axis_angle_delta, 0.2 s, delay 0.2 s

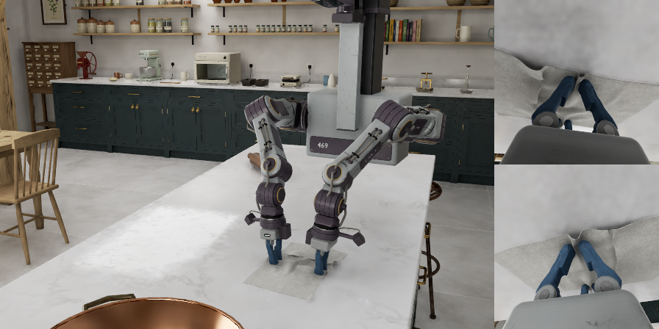R 458 -65 935, 0 9 -100, -100 -1 0, 7. L 457 64 935, 0 -9 -100, 100 1 0, 7. Base. Camera 1647 523 1524, -84 -48 -24, -49 87 0

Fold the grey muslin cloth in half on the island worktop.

right position: 0.1 0.0 -0.3; rotation: 0.01 -0.02 1.00 0.5; gripper: 0.5
left position: 0.1 0.0 -0.2; rotation: -0.43 0.44 0.79 0.1; gripper: 0.3
base: 0.0 0.0 0.0
